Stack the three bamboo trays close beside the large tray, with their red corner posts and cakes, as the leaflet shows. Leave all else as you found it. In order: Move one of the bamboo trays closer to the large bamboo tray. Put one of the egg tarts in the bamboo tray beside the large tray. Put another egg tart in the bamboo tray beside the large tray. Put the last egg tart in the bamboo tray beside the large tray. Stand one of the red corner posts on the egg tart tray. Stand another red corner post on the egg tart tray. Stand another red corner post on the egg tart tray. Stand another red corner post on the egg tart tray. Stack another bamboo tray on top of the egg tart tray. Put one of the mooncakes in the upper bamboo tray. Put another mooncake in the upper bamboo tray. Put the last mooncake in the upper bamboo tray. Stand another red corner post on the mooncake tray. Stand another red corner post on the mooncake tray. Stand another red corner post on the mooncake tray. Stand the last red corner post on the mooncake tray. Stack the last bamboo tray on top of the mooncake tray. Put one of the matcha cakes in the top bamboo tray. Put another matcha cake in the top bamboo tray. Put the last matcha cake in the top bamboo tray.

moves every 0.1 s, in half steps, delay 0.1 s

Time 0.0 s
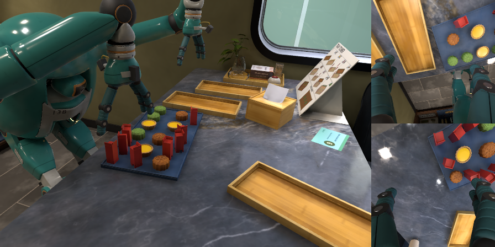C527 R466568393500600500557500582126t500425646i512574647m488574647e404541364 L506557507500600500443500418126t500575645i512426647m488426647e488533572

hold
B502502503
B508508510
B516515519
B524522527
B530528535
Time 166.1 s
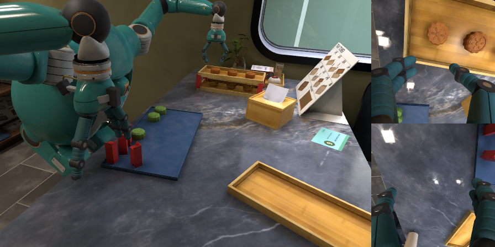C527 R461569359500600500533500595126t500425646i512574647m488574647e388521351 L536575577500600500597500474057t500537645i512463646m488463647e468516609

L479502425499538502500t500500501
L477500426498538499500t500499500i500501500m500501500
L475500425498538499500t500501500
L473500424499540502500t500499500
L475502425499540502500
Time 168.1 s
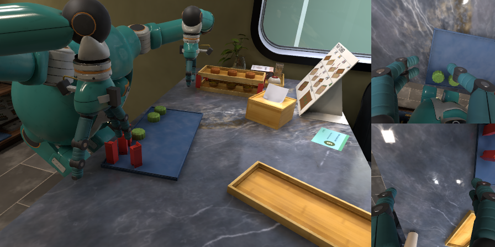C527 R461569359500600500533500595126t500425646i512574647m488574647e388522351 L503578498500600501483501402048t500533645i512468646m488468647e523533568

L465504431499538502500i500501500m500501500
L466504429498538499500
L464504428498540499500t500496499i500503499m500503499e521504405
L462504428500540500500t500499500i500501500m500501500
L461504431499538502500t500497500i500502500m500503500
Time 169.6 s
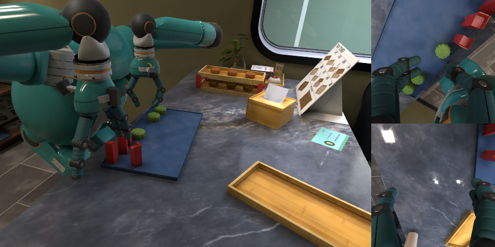C527 R461569359500600500533500595126t500425646i512574647m488574647e388522351 L467581446500600501404500472039t500528645i512472646m488472647e520534497

L448506443499538502500
L453514450497534501500
L464524460498528499500
L479534479500516500500
L495538493
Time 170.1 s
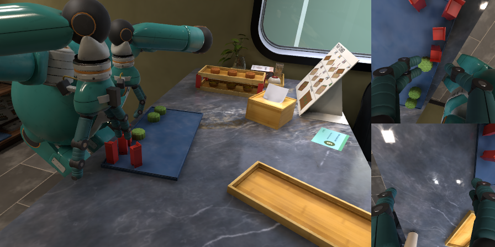C527 R461569359500600500533500595126t500425646i512574647m488574647e388522351 L456586434500600501400500499040t500529645i512472647m488472647e511537483

L502526501
L502510501
hold
hold
L497506501500502500500
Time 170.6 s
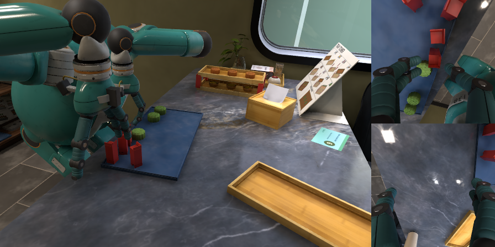C527 R461569359500600500533500595126t500425646i512574647m488574647e388522351 L456590434500600501400500499040t500529645i512472647m488472647e512539484

L494516499500504500500
L494524499500504500500
L496528498500504500500
L498530499
L498530499
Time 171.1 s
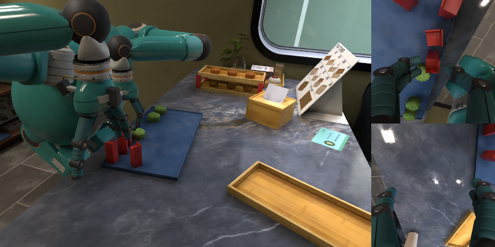C527 R461569359500600500533500595126t500425646i512574647m488574647e388522351 L455596434500600501400500503040t500529645i512472647m488472647e511543483

L498524499
L500516500
L500508500
hold
hold
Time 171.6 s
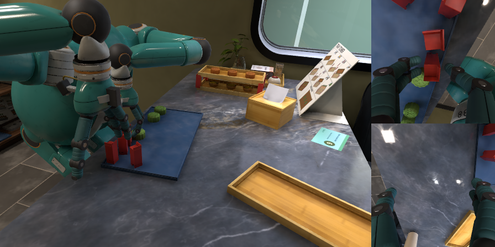C527 R461569359500600500533500595126t500425646i512574647m488574647e388522351 L455600434500600501400500503040t500529645i512472647m488472647e511545483

L500500500t500496500i500504500m500505500
Lt500488500i500512500m500512500
Li500512500m500512500
Lt500489500i500512500m500511500
Lt500497499i500503499m500503499
Lt500491496i500506497m500507497
Lt500485493i500511495m500511495
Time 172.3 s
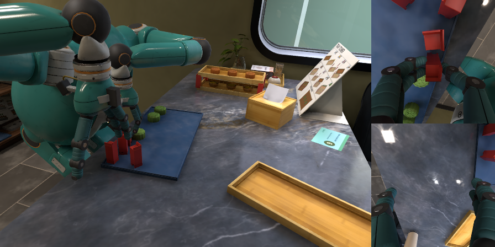C527 R461569359500600500533500595126t500425646i512574647m488574647e388522351 L455600434500600501400500503021t500520646i512481647m488481647e511545483

Lm500512495
Lt500484494i500513496m500513496
hold
hold
L499476502m500513495
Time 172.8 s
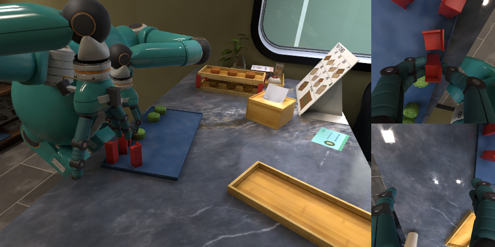C527 R461569359500600500533500595126t500425646i512574647m488574647e388522351 L455600434500600501400500503019t500518645i512481647m488482647e511545483

L499450502
L501426503
L506416505500498500500
L524424523500492500500
L545442545500486500500e535450555
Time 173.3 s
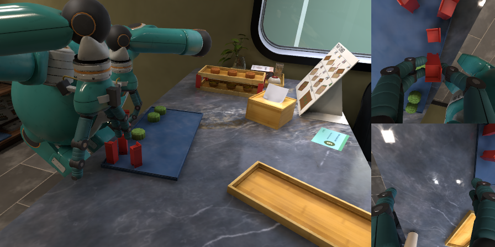C527 R461569359500600500533500595126t500425646i512574647m488574647e388522351 L456583435500600500400500501019t500518645i512482647m488482647e512535485

L562466560500482500500e545450580
L570484566500480500500
L572492570502478501500
L572492572502478501500
L572492572500480500500
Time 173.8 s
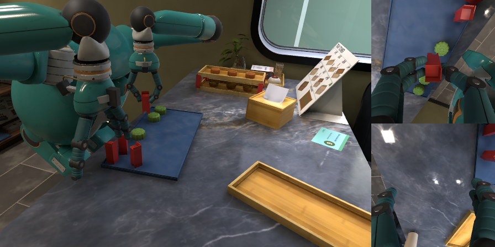C527 R461569359500600500533500595126t500425646i512574647m488574647e388522351 L473576453499600500401499483019t500518645i512482647m488482647e525529509

L571492569501480498500
L571492569503478499500
L567492572502478501500e510498606
L559490579500478500500
L550490588501478498500
